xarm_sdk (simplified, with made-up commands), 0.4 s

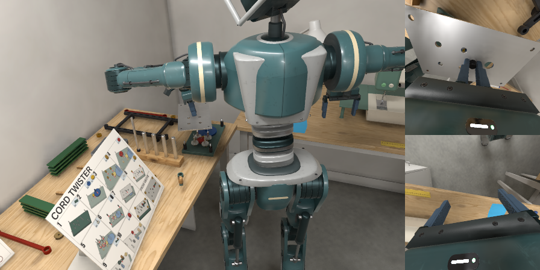R 273 -332 149, 0 0 -100, 0 100 0, 110. L 395 264 141, 0 -17 -98, 100 3 0, 15. Base. Camera -903 210 869, 84 2 -55, -3 -100 -7
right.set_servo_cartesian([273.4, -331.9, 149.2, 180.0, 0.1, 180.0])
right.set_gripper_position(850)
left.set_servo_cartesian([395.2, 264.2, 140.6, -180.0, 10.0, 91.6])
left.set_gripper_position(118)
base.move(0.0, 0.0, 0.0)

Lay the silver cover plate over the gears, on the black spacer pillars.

right.set_servo_cartesian([273.2, -332.1, 149.4, 180.0, 0.1, 180.0])
left.set_servo_cartesian([384.1, 241.3, 138.6, -180.1, 10.6, 80.4])
left.set_gripper_position(0)
base.move(-0.2, 0.1, 0.0)
